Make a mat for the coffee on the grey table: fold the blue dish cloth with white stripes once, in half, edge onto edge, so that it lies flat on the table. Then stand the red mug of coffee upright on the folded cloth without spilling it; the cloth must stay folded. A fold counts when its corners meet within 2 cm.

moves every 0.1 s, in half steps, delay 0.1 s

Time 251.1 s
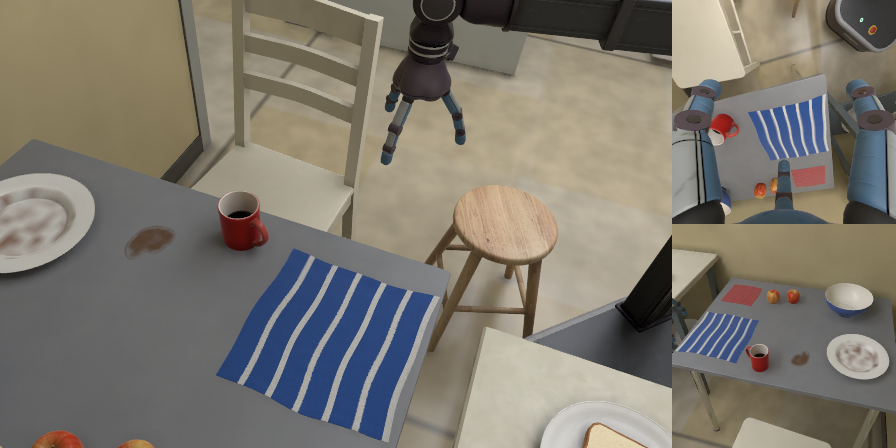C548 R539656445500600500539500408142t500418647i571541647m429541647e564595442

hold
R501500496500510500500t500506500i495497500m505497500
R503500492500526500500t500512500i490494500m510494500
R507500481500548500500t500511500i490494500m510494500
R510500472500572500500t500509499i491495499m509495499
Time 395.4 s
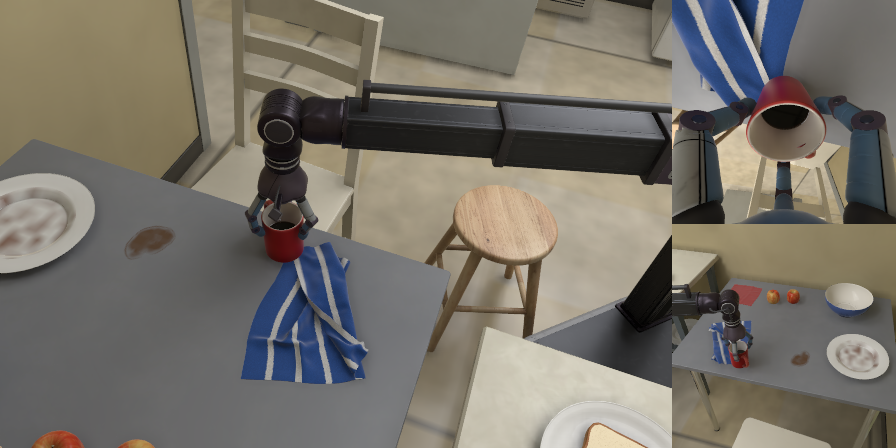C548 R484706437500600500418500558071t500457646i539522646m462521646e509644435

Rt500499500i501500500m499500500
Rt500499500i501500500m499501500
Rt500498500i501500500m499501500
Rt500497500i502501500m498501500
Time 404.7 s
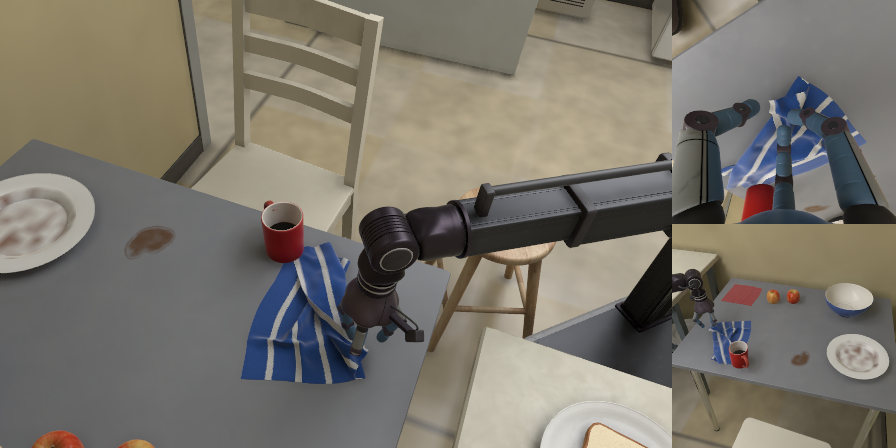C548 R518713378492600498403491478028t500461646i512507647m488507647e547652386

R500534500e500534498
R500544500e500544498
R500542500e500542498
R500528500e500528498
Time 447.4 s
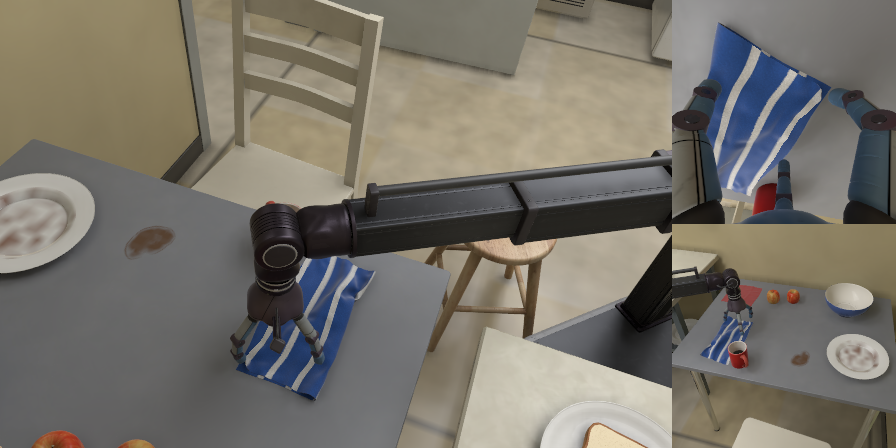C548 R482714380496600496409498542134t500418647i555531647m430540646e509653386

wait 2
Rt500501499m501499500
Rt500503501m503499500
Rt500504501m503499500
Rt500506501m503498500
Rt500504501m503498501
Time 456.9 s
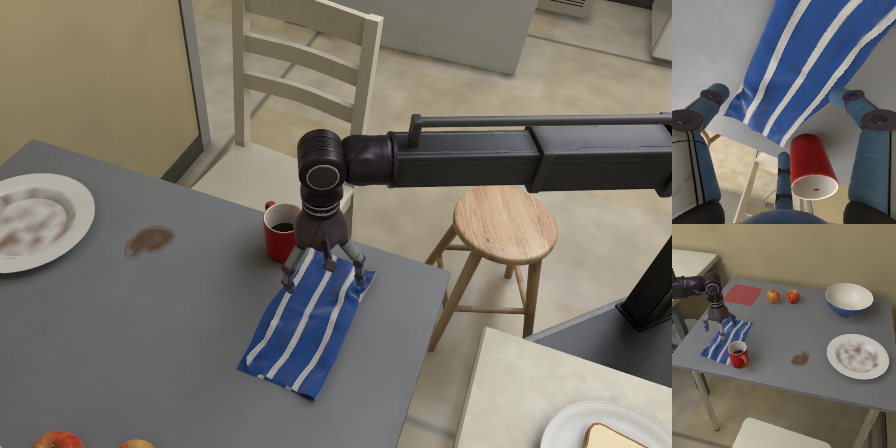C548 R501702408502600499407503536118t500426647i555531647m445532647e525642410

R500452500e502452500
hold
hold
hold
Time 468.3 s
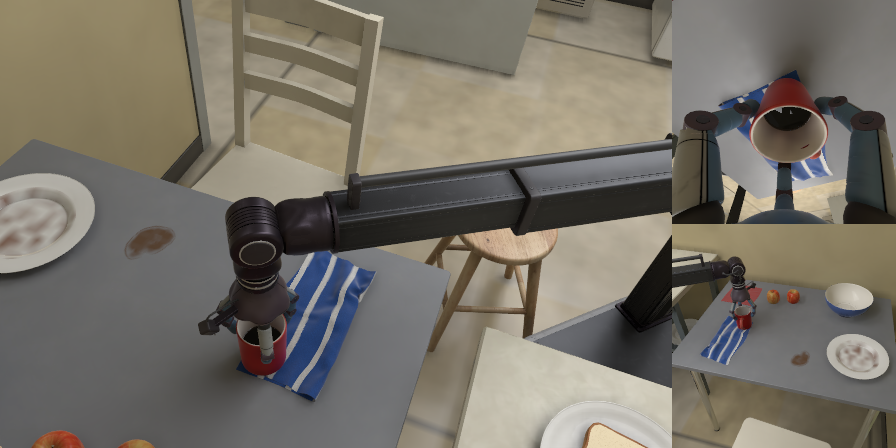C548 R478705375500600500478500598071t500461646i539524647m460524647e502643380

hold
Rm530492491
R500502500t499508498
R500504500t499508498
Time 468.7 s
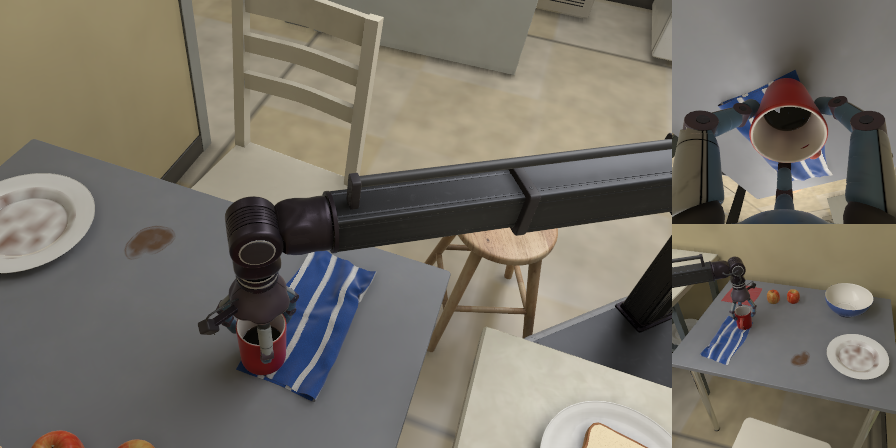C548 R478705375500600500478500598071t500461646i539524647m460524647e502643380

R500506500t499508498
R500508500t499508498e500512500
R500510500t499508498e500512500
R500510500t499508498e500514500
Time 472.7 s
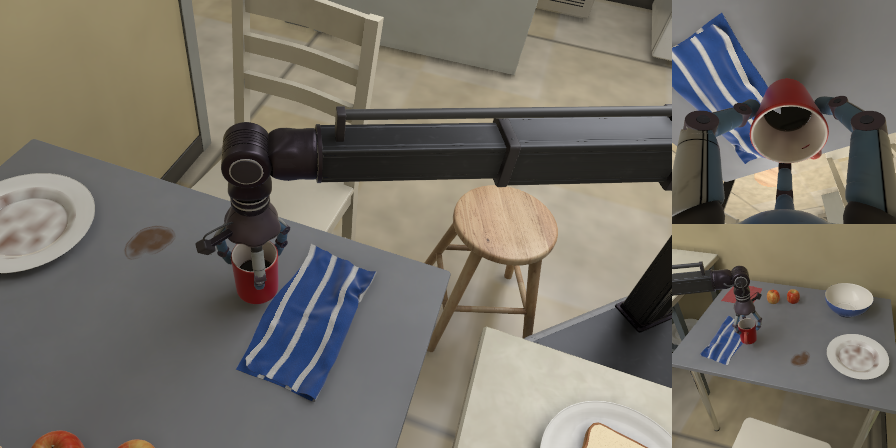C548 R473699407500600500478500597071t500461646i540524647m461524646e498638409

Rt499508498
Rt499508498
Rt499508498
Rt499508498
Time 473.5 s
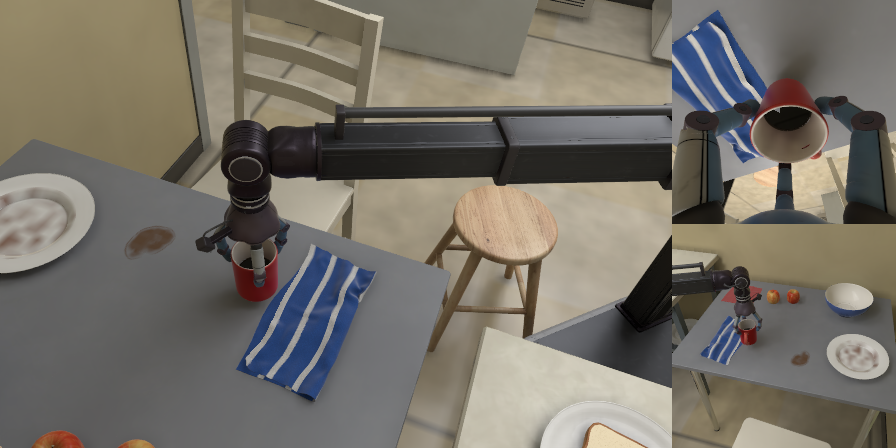C548 R473700408500600500478500598071t500461646i540524647m461524646e498638409

R500530500t499508498e500534500
R500524500t499508498e500526500
Rt499508498e500516500
Rt499508498i472492492
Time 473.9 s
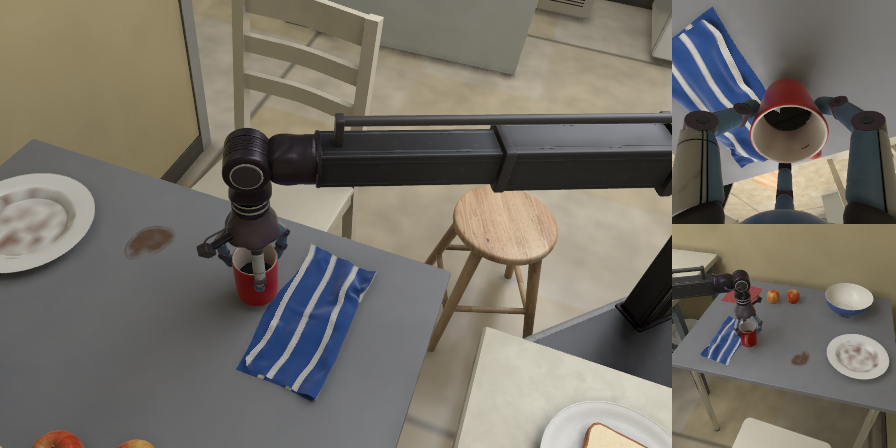C548 R473703408500600500478500598071t500461646i540524647m461524646e498642409

Rt499507498
Rt499507498
Rt499507498
hold
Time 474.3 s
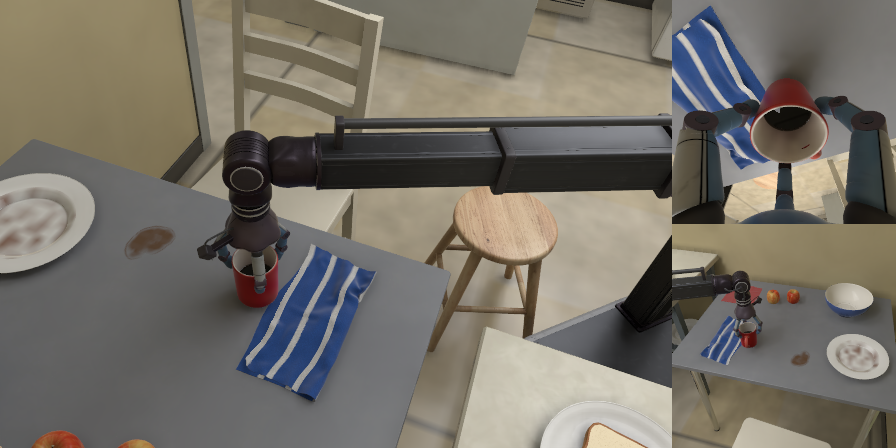C548 R473704408500600500478500598071t500461646i540524647m461524646e498642409

Rt499508499
Rt499508499
R500500500
R500502500t499508498
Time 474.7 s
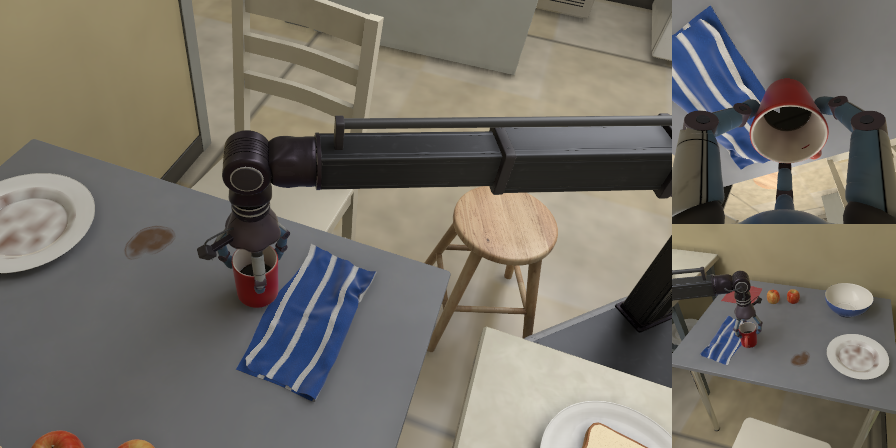C548 R473704408500600500478500598071t500461646i540524647m461524646e498642409

R500504500t499508498
R500506500t499508498
R500508500t499507498e500512500
R502510500t499507498e500512500
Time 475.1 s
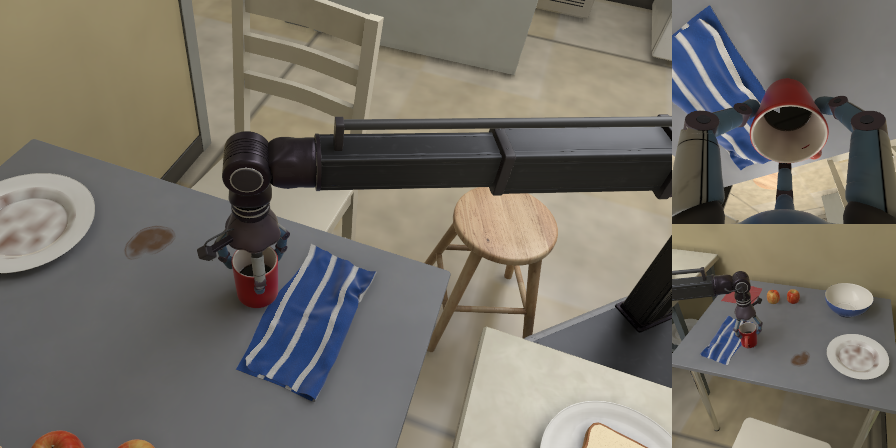C548 R473705408500600500478500598071t500461646i540524647m461524646e498643409

R502510500t499507498e500514500
R502510500t499508498e500514500
R500512500t499508498e500514500
R500512500t499507498e500516500
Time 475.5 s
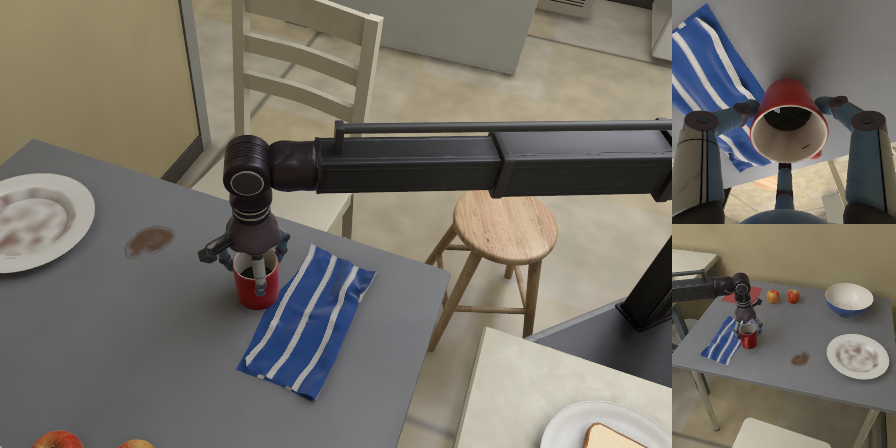C548 R473706408500600500478500598071t500461646i540524647m461524646e498645409

R500496500t499507499e500496500
Rt499507499e502492500
Rt500514496i476485494m524484493
hold
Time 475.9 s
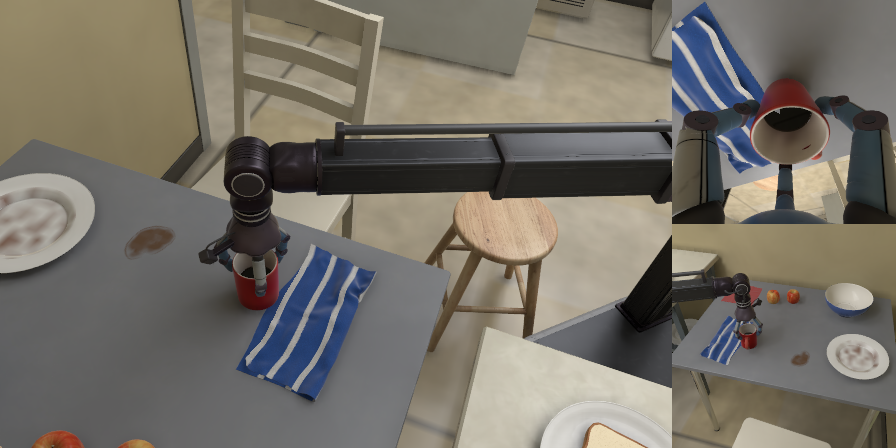C548 R473707408500600500478500598071t500461646i540523646m462525646e498645409

Ri475487494m524484493
R500500500t500508498i487494498m513493498
Rt500501500i500501500m501502500
Rt500501500i501502500m500502500
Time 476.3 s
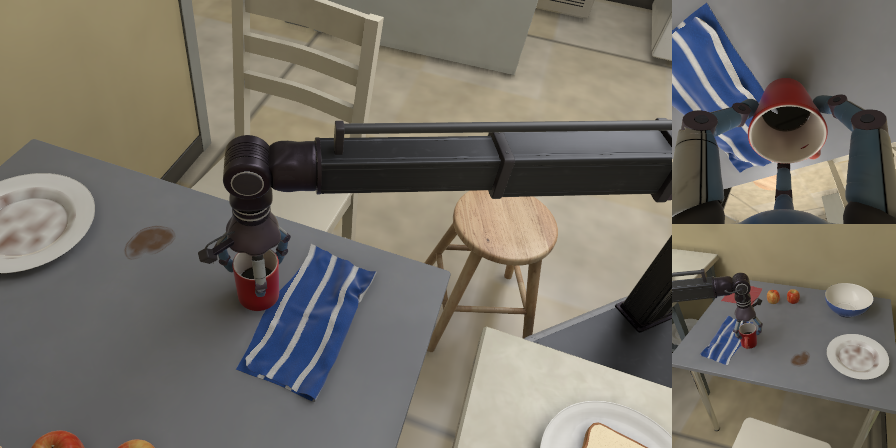C548 R473706408500600500478500598071t500460646i540521646m460523646e498645409

R500500500t500499500i501502500m500502500
Rt500498500i501501500m499501500
Rt500497500i502501500m498501500
Rt500488500i507504500m493504500
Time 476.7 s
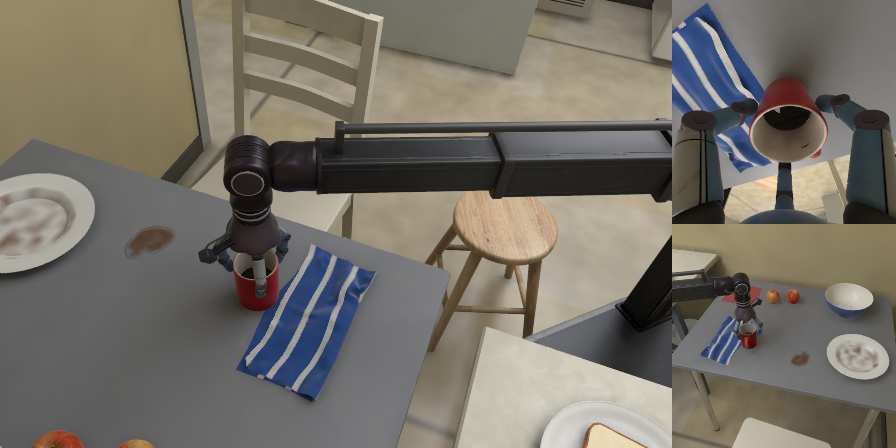C548 R473706408500600500478500598076t500458646i542524646m459525647e498645409

Rt500484500i511507500m488506500
Rt500483500i513508500m487507500
Ri508505500m492504500
Ri502502500m497501500
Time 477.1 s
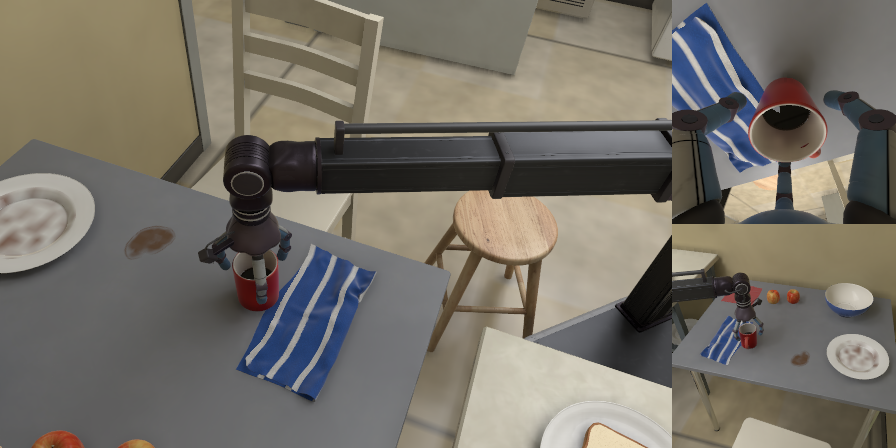C548 R473706408500600500478500598102t500442646i552530647m449531647e498645409

hold
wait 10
R500496500
R500482500e500482500
R500464500e500464500
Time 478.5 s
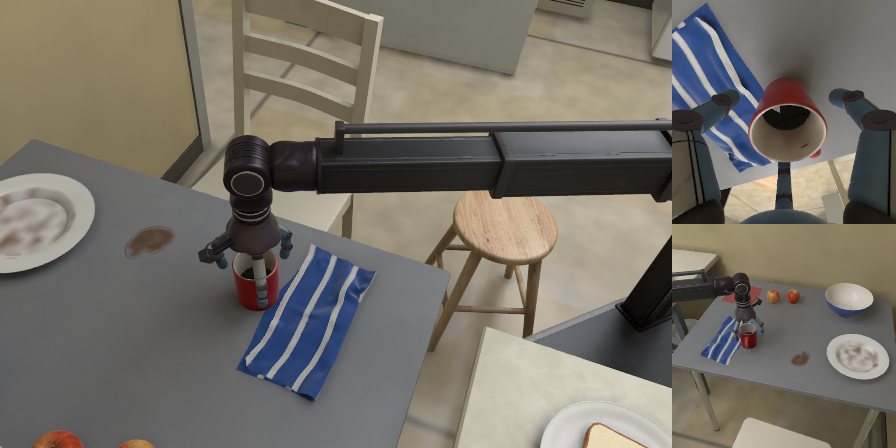C548 R473706408500600500478500598110t500438646i555532647m445532647e498644409

R500446500e500450500
R500440500e500442500
R500444500e500444500
R500460500e500460500
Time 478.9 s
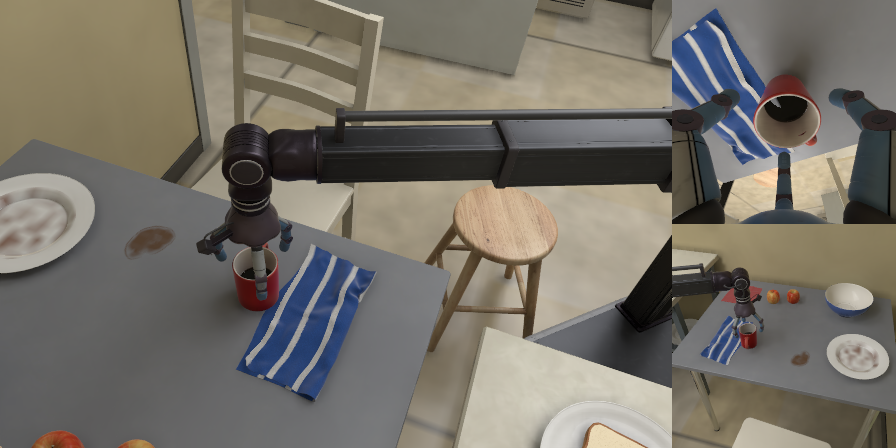C548 R473700408500600500478500598110t500438646i555532647m445532647e498638409

R500478500
hold
hold
hold
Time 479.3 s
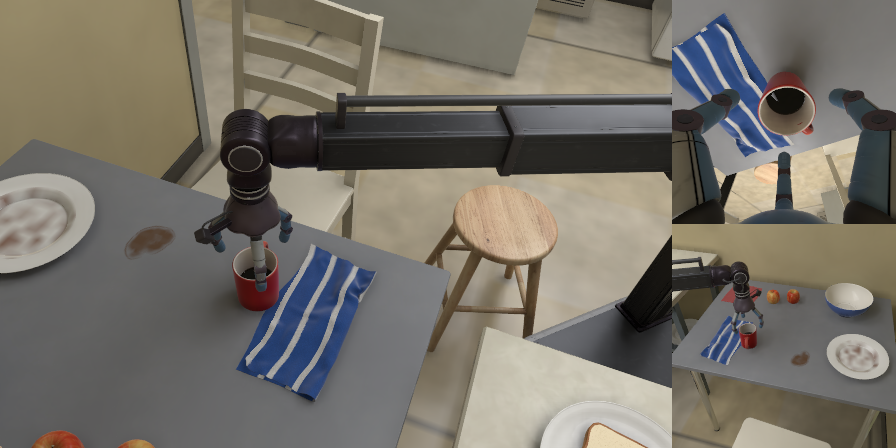C548 R473695408500600500478500598110t500438646i555532647m445532647e498633409

R500500488500492500500t500506500i497498500m502498500
R500500472500482500500t500512500i492495500m507495500
R501498449500470500500t500513500i489494500m510494500
R501498433500460500500t500508500i489494500m510494500
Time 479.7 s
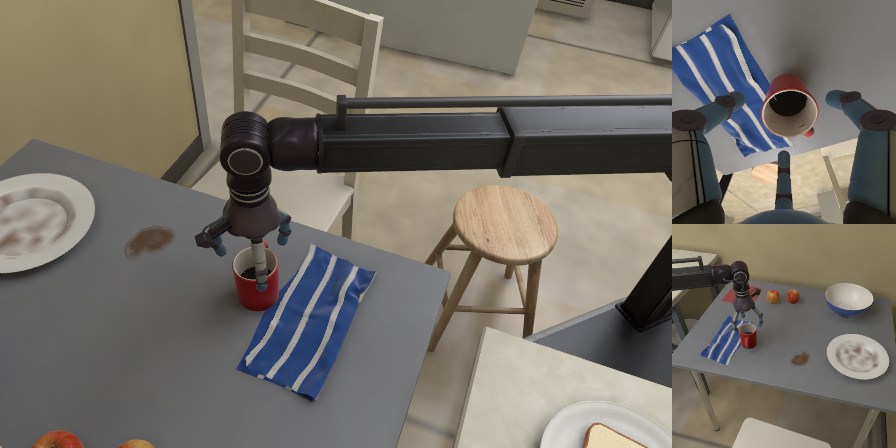C548 R473695404500600500471500596093t500448646i548528646m451528647e498633406

R501500421500452500500i489494500m510494500
R502500415500448500500t500502500i490494500m510494500
R502500415500448500500t500504500i490494500m510494500
R502500413500448500500t500508500i496497500m509495500
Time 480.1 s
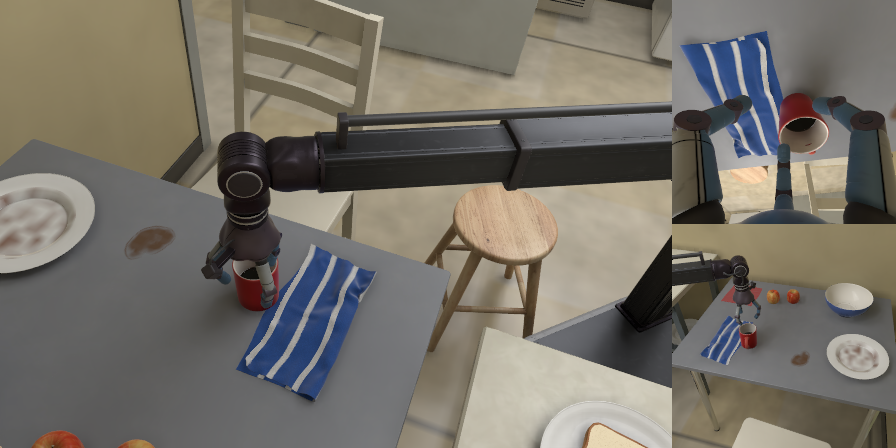C548 R473695394500600500449500586074t500452646i537522647m461522647e498633398

R500500413500448500500t500512500i496497500m505498500
R500500415500448500500t500502500i497498500m503499500
R502500427500456500500t500506499i488493497m511494497
R502500443498464500500t500503500i498499500m501499500
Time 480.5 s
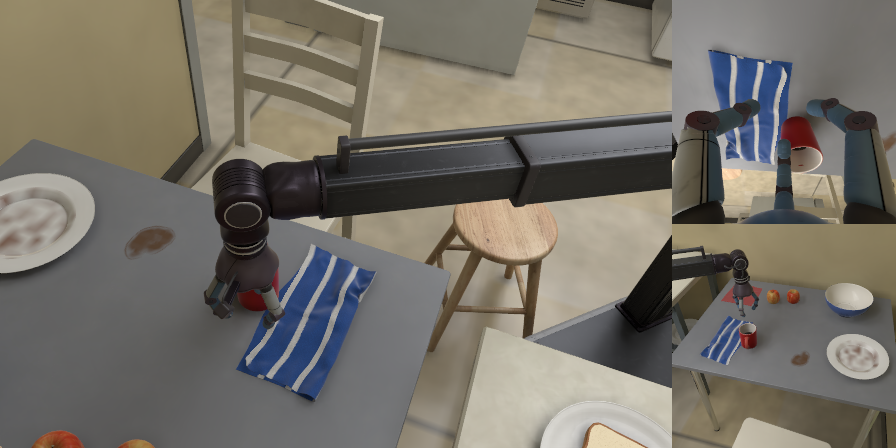C548 R474694379500600501425499567057t500460646i530517646m470518646e498633383

R501500464t500508499i494497498m507496498
R500500482500488500500t500501500i504503501m496502501
hold
Rt500498501
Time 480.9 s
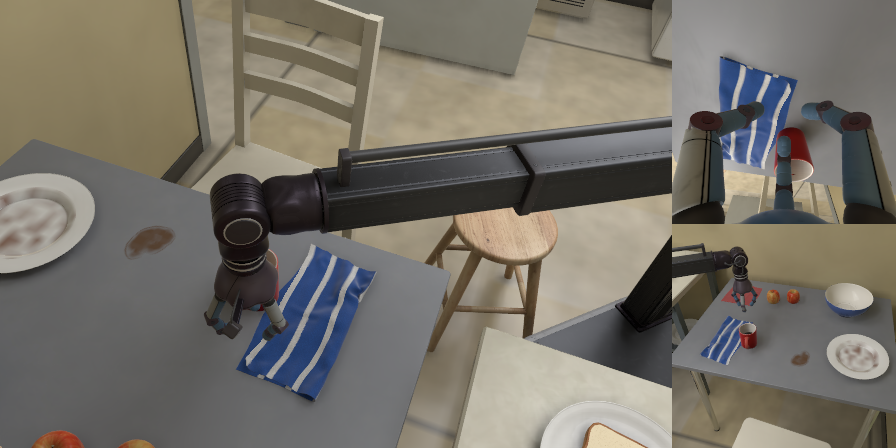C548 R474694374500600500419500559050t500465646i528516646m472516646e499633380

hold
hold
Rt500505503i502501501m504497502
hold
Rt500507501i502501500m505497501
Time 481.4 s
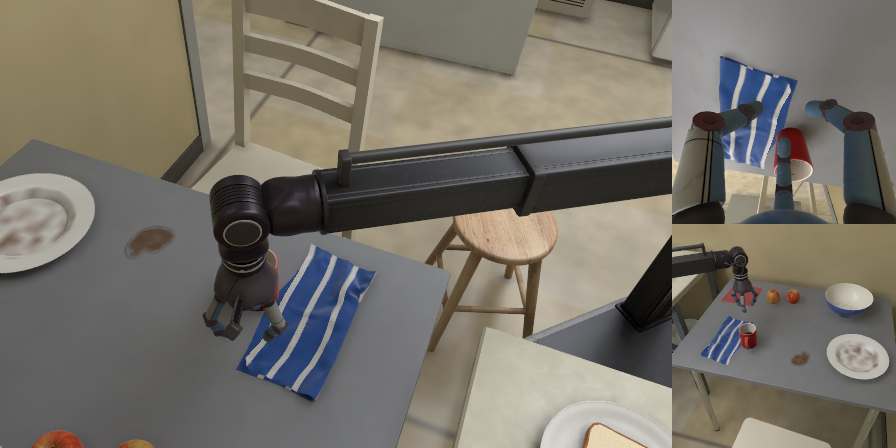C548 R474694374500600500419499559052t500467649i532519647m472516648e498633379

Rt500511499m505497501
Rt500511499m506497501
Rt500511499m506497500
Rt500510498m507496499
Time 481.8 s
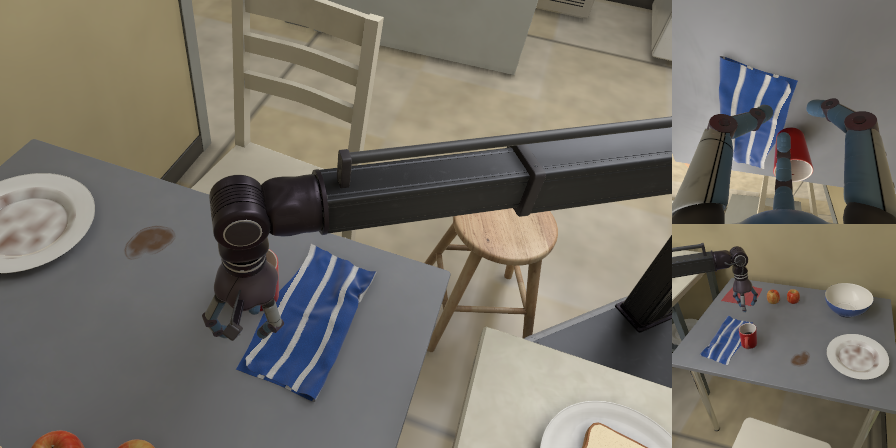C548 R474694374500600500419499559041t500478648i533519646m477513649e498633379

Rm508496498
Rm508496498
Rm506496499
hold
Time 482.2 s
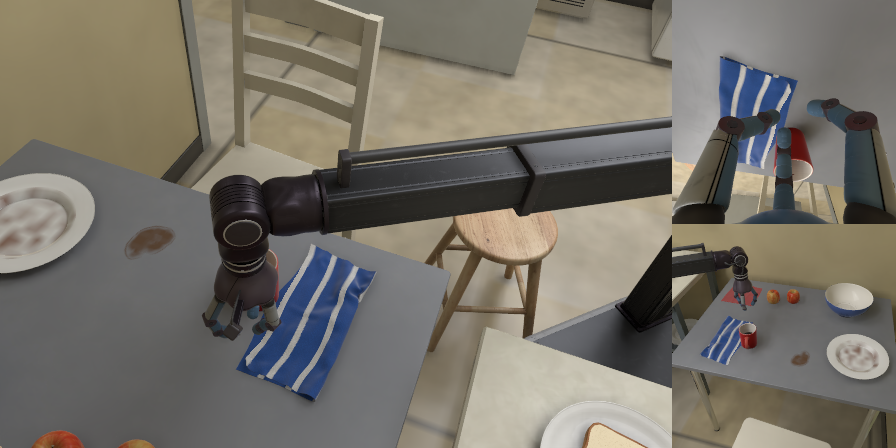C548 R474694374500600500419499559029t500486646i533519646m486508647e498633379

hold
hold
R500504500
R500516500e498516502
R500534500e498534502
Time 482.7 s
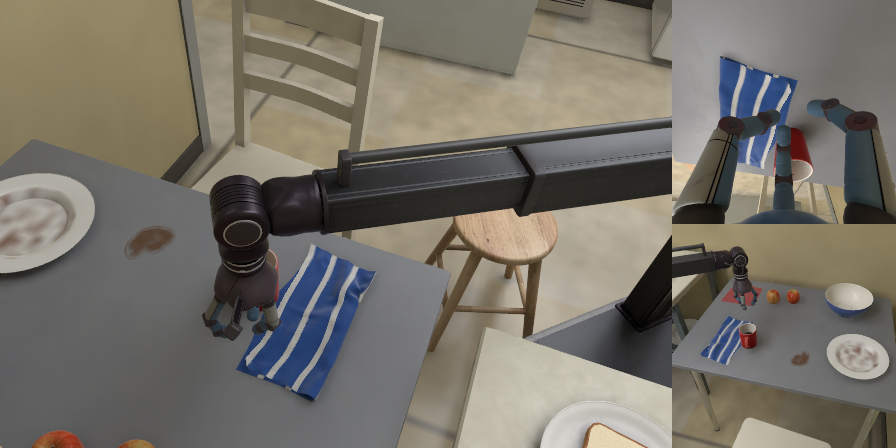C548 R474695374500600500419499559027t500486646i533519646m488507647e498633379

R500554500e498548502
R500568500e498558502
R500576500e498560500
R500576500e498562500
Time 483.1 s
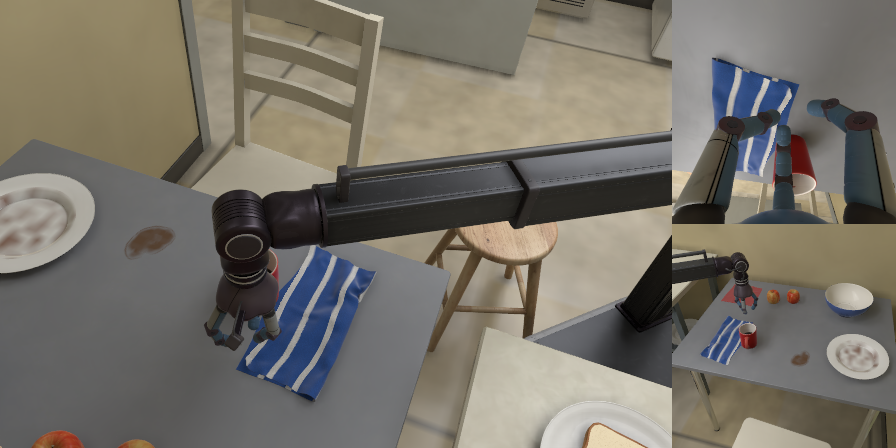C548 R474702374500600500419500559027t500486646i533519646m488507647e498639379

R500574500e498562500
R500570500e498562500
R500558500e498558500
hold
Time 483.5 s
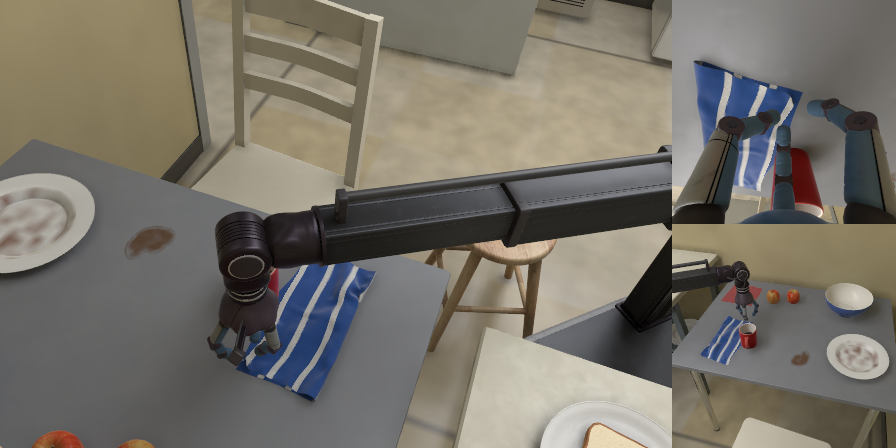C548 R474712374500600500419500559027t500486646i533519646m488507647e498649379

hold
hold
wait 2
R500506500
R500516500e498516500
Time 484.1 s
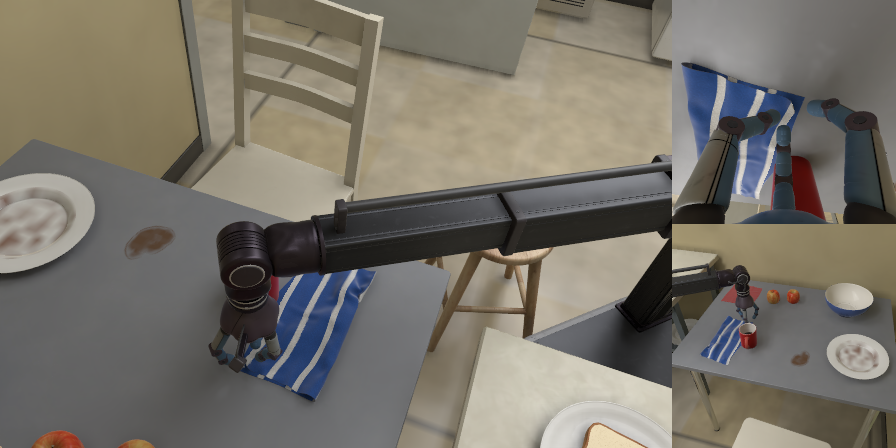C548 R474716374500600500419499559027t500486646i533519646m488507647e498654379

R500530500e498530500
R500534500e498534500
R500528500e498528500
hold
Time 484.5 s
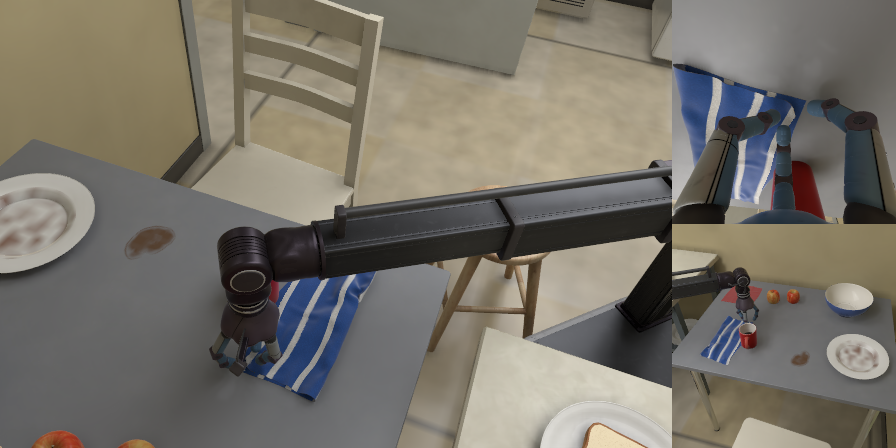C548 R474719374500600500419499559027t500486646i533519646m488507647e498658379

hold
hold
hold
Rt500504500i496498500m505498499
hold
